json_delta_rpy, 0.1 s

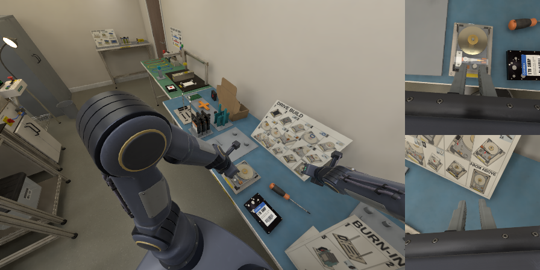R 576 -244 158, 64 2 -77, 3 -100 1, 20. L 402 79 175, 49 -28 -82, -50 -87 0, 19. Camera 43 39 736, 61 34 -71, 49 -87 0

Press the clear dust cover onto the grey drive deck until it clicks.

{"done": true}
